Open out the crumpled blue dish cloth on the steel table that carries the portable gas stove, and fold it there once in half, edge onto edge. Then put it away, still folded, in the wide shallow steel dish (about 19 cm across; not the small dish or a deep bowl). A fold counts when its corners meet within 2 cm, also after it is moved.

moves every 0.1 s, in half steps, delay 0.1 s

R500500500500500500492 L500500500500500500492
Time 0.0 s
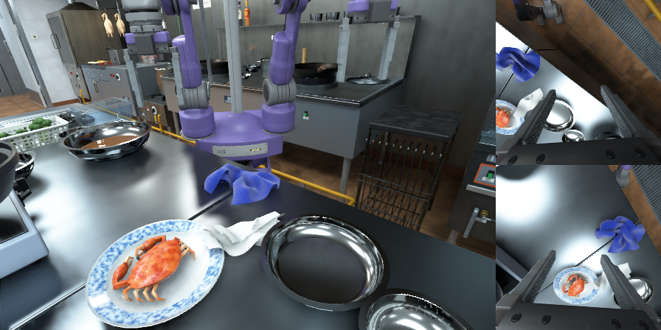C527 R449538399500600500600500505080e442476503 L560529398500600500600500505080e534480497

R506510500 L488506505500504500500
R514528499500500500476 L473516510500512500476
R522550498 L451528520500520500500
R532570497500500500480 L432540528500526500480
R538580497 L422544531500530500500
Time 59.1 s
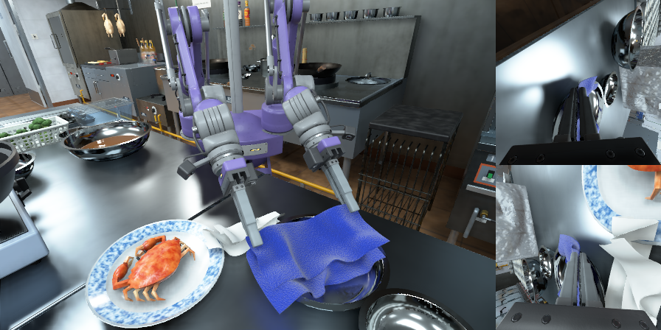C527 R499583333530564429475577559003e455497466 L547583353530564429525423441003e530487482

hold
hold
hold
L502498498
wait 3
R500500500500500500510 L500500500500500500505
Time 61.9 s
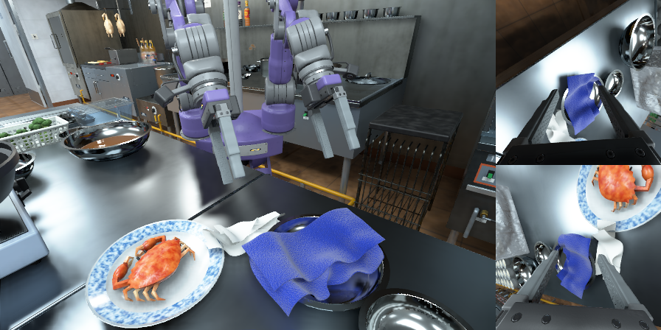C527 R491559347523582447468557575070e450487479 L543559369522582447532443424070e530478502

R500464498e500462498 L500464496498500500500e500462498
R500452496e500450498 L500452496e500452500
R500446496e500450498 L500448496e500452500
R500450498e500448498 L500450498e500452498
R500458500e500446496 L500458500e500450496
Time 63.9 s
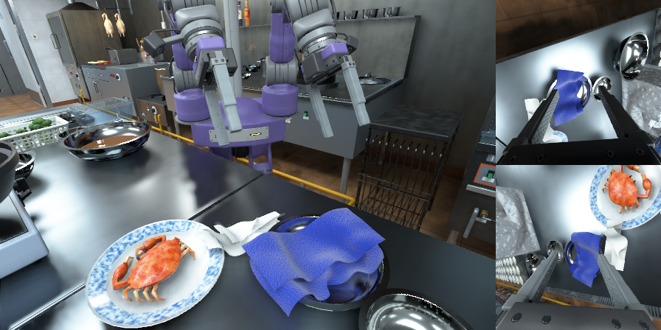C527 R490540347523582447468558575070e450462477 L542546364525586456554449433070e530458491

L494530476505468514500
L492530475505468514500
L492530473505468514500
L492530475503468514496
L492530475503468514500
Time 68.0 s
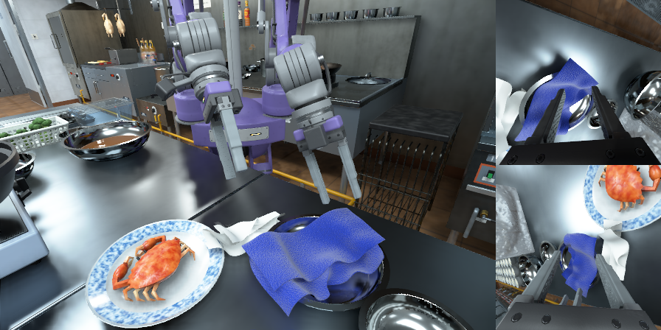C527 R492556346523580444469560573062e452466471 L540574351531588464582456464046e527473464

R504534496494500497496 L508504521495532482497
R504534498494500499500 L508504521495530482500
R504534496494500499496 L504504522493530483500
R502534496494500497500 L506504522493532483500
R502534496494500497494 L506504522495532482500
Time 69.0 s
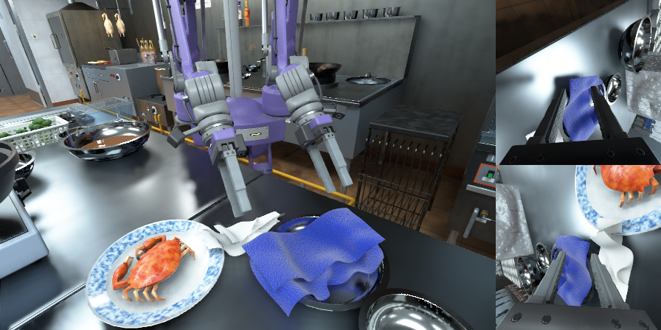C527 R494575344527572436472570566044e454472462 L543576363529572436532430436043e529465475

hold
R500500500 L500500500500500500500
hold
R502502498500500500503 L502502498500500500503
R505514490 L505514490
R508526481 L508528481
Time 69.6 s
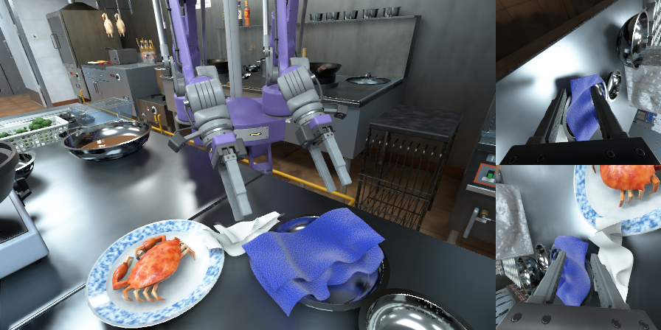C527 R494576343527571435472571565046e455473461 L543576364527571435528429435043e529465476

R512534473 L512536475
R513536469 L514536471
R514534471 L514532471
R512526473500500500491 L512526473500500500492
R508504481 L506506479
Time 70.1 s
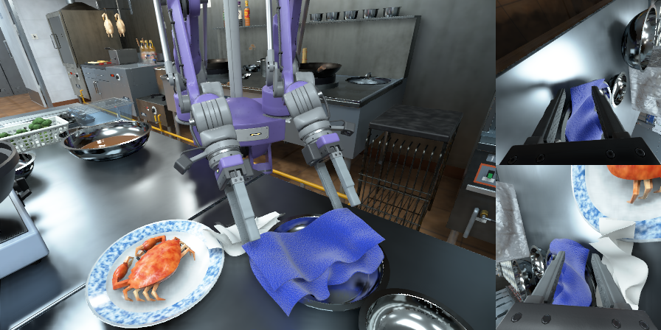C527 R497585336527571435472571565047e457481453 L546585357527571435528429435046e530471466

R503486490500500500480 L503488490500500500481
R500488500 L500486500
R498498504500500500489 L498496504500500500488
R498502504 L498502504
R496502504500500500491 L498504504500500500491
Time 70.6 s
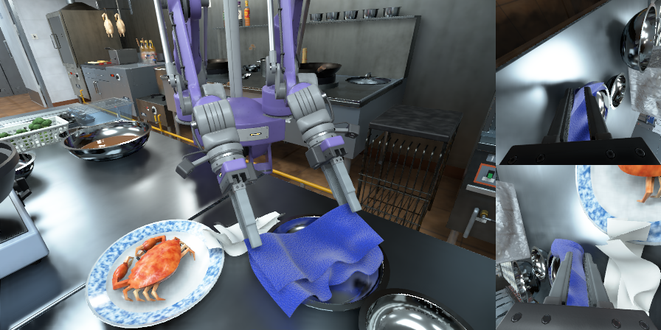C527 R498584334527571435472571565017e458482452 L547584355527571435528430435017e530472465

R497504506 L497504506
R497504506500500500495 L497504506500500500495
R499504506 L499504506
R498502504 L498504504
hold
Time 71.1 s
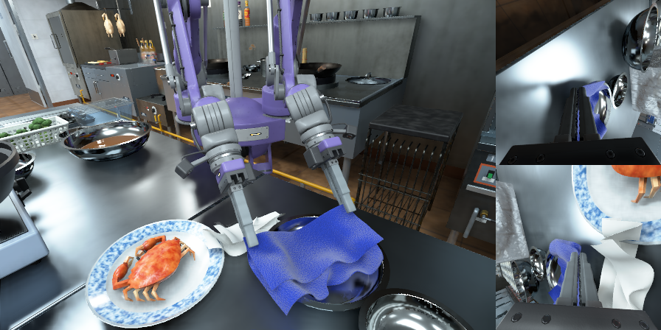C527 R497585336527571435472571565002e458482453 L546585356527571435528430435002e530472465

hold
hold
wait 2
R502478496502500502500 L502478496502500502500
R503454492506500503500 L505452492506500503500
R505428492510502505500 L507426491510502505500
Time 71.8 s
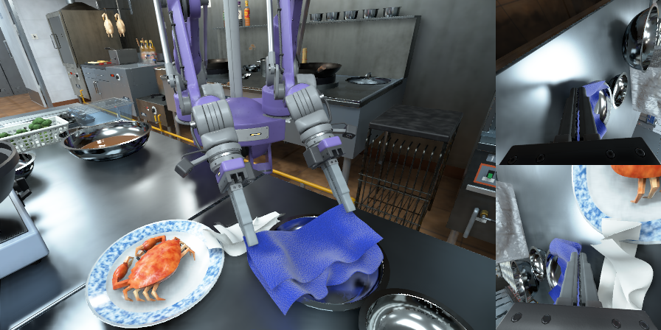C527 R497584335527572436472570566002e458481454 L546584356527572436528430434002e530471466

R504410496514504505500 L509410491514504505500
R497402514514508505500 L508404501514508505500
R493406535514512505500 L503406514514512505500
R492416551514516505500 L502416524514516505500
R493430561516520505500 L504430528514520505500
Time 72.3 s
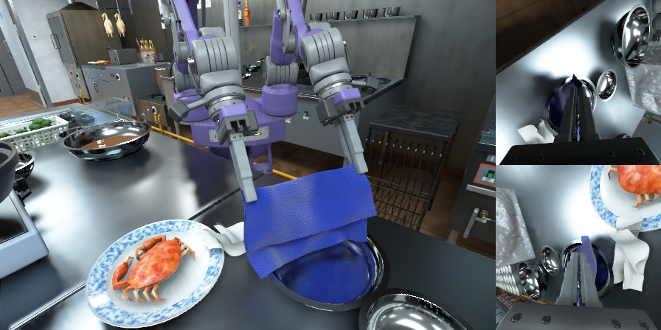C527 R497560338520581444473559576002e456471464 L548560356520581445527441424002e532462481

R496458577518526502500 L504458530516526503500
R501482590518530501500 L507482532518530501500
R502492596518532501500 L507492536518532501500
R502494600518534502500 L507494538518534501500
R502496602518534502500 L507496538518534501500
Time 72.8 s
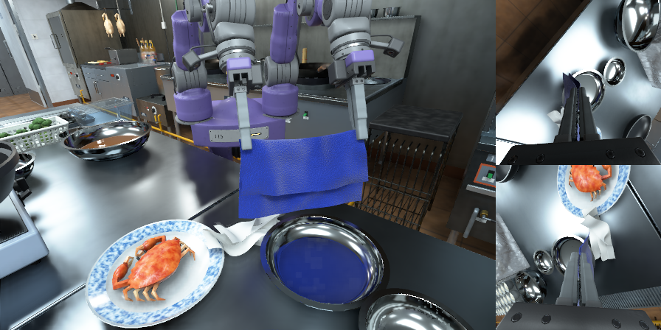C527 R497549360505589455493545589002e454462479 L549549365505589455507455411002e533459489

R502496602518534501500 L507496538518534501500
R506500602520534498500 L505500538518534499500
R510508601520534496500 L501506540516534497500
R515516603518534495500 L496516545516534495500
R517522607515534493500 L494522547516534495500
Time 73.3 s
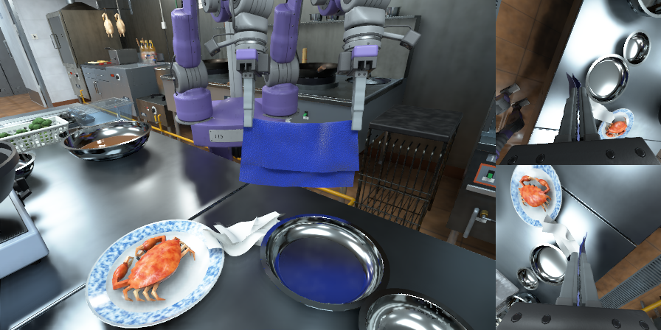C527 R498549389493595471523530593002e451457491 L551549375494595471477470407002e534458490

R519526607515534493500 L492526547515536493500
R521526607515534493500 L490526547515536493500
R521526607515536493500 L490526547515534493500
R521526603515534493500 L492524547515532493500
R517520583513526493500 L493520539511526493500
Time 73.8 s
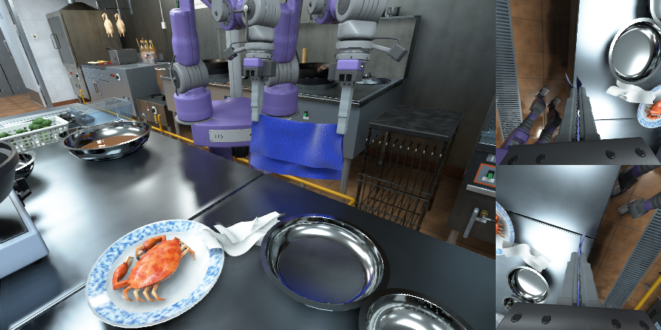C527 R503556419492599486554516582002e447455500 L548556389493599487446485417002e534458491

R513514559509520493500 L494514527510520495500
R506508530 L497506512
R503502508504502500500 L500502502
L500502500500500500500
hold
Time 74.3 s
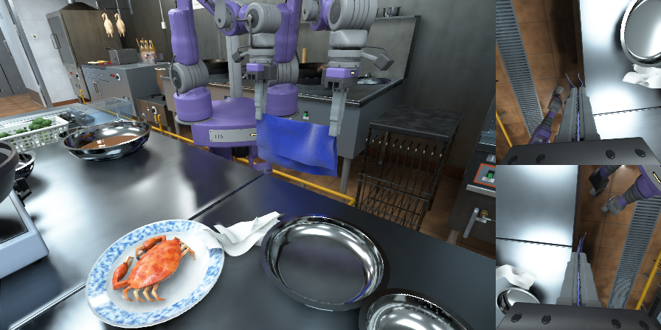C527 R506559432495600495567507574002e445454503 L547559395495600495433493426002e534458492

hold
hold
hold
hold
hold
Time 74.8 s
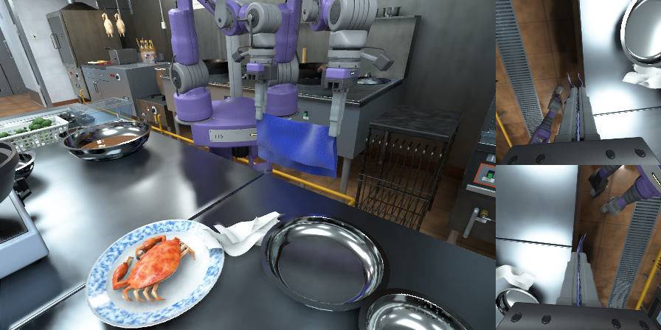C527 R506559432495600495567507574002e445454503 L547559395495600495433493426002e534458492

hold
hold
hold
hold
hold
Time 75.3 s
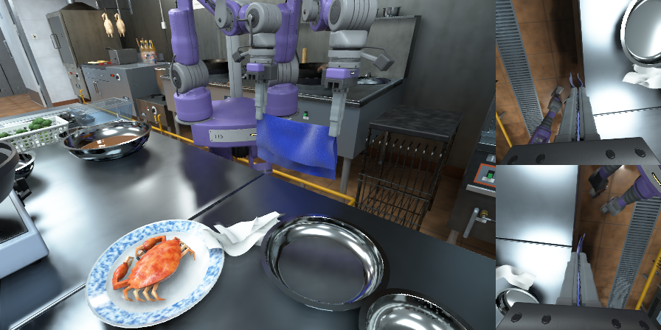C527 R506559432495600495567507574002e445454503 L547559395495600495433493426002e534458492

hold
hold
hold
hold
hold
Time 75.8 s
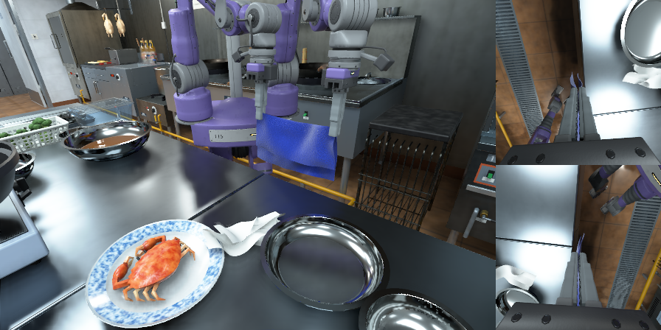C527 R506559432495600495567507574002e445454503 L547559395495600495433493426002e534458492

hold
hold
hold
hold
hold
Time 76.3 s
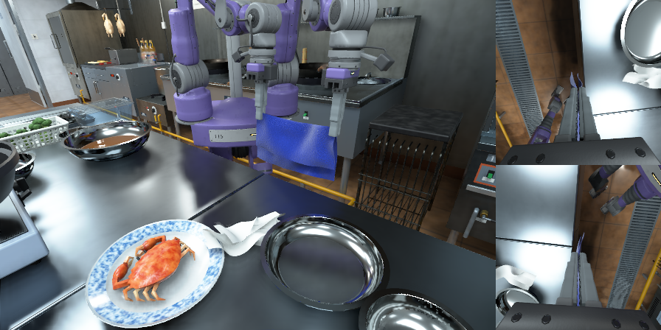C527 R506559432495600495567507574002e445454503 L547559395495600495433493426002e534458492

hold
hold
hold
hold
hold
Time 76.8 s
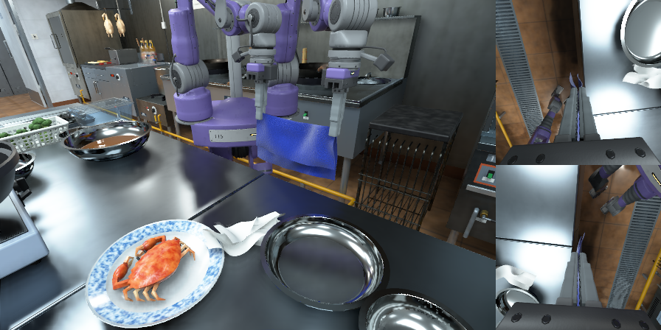C527 R506559432495600495567507574002e445454503 L547559395495600495433493426002e534458492

hold
R500522500500502498500 L498520500
R500546498502502498500 L498546500502502498500
R498572496504500498500 L498572496504502498500
R495586492504500498500 L495586492504500498500
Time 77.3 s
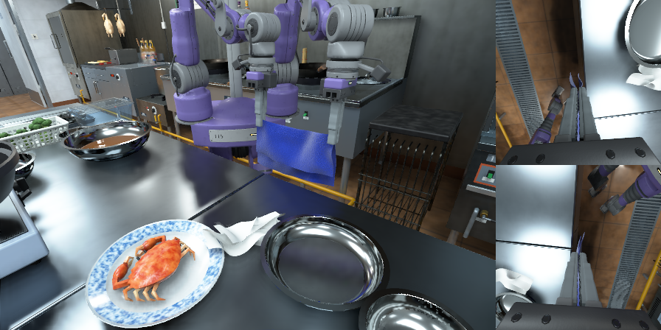C527 R506566432496600496567506574002e447454500 L547566395496600495433494426002e534458489

R480578480504500496500 L482580479506500496500
R465562463506500496500 L465562463505500494500
R454548452506500496500 L454548450504500496500
R449540446 L449540444502500498500
R451538446 L452538448
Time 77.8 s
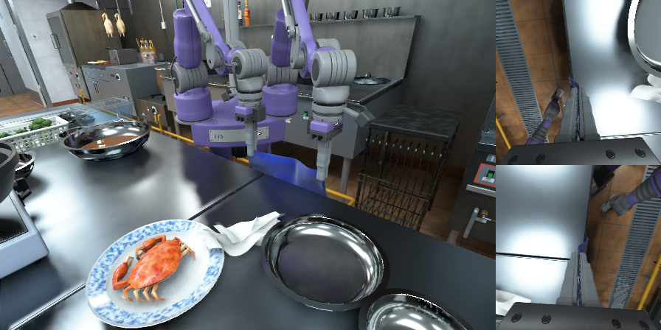C527 R497584423500600500567500574002e455459487 L539584385500600500433499426002e533467472

R456536451 L456536453
R462532459 L462532457
R467528465 L467528463
R476522472 L476522474
R482516481 L482514481
